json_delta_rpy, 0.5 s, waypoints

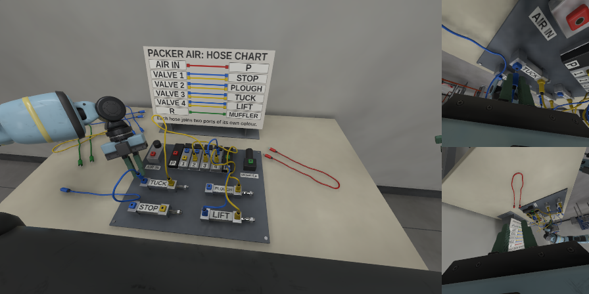R 464 -519 252, 26 70 -67, -94 34 0, 25. L 399 302 92, -49 -28 -83, 50 -87 0, 13. Base. Head 5 50. Camera 175 7 522, 64 6 -76, 9 -100 0

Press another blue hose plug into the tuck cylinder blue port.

{"right": {"position": {"x": 0.3, "y": -0.2, "z": -0.1}}, "left": {"position": {"x": 0.3, "y": -0.9, "z": -2.2}, "rotation": {"roll": -2.1, "pitch": 1.3, "yaw": 0.0}, "grip": 0.00}, "base": {"forward": -0.1, "left": -0.1, "turn_left": 0.0}}
